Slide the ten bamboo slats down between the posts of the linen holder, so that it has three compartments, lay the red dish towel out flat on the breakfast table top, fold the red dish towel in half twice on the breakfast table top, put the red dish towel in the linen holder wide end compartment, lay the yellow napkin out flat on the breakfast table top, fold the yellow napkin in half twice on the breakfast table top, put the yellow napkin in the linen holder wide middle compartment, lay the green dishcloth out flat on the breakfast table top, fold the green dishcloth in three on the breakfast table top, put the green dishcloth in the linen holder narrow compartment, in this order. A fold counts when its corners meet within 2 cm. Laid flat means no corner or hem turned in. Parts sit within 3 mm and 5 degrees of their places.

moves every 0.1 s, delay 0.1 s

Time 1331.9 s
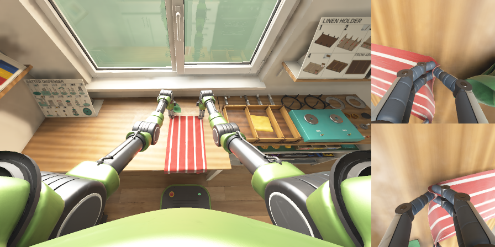C558 R528706396494595469503469405000t500495646i512506647m488505647e544624313 L471705396506595469502531595000t500506646i512496647m488497648e454622314 E500558

hold
hold
hold
L500498497
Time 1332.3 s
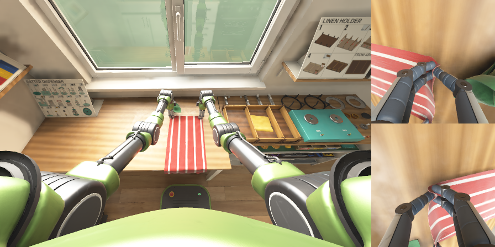C558 R528706396494595469503469405000t500495646i512506647m488505647e544624313 L471705396506595469502531595000t500506646i512496647m488497648e454622314 E500558

hold
R501498498
hold
hold
